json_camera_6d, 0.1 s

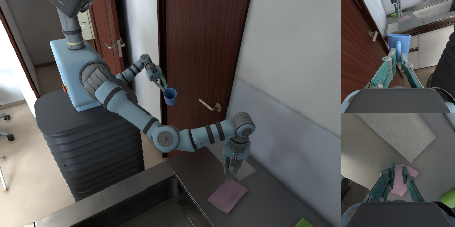R 229 209 829, 2 76 65, 94 20 -27, 19. L -33 -140 1204, 50 76 -41, -86 47 -18, 10. Camera 745, 0 -78 -62
{"right": {"position": [0.229, 0.209, 0.829], "rotation": [0.333, -0.622, 0.708, 0.943, 0.200, -0.267], "gripper": 0.019}, "left": {"position": [-0.033, -0.140, 1.204], "rotation": [-0.054, -0.442, -0.896, -0.864, 0.470, -0.180], "gripper": 0.010}}

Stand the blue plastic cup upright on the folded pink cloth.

{"right": {"position": [0.229, 0.209, 0.829], "rotation": [0.333, -0.623, 0.708, 0.943, 0.201, -0.267], "gripper": 0.019}, "left": {"position": [-0.033, -0.140, 1.204], "rotation": [-0.055, -0.442, -0.895, -0.864, 0.470, -0.180], "gripper": 0.000}}
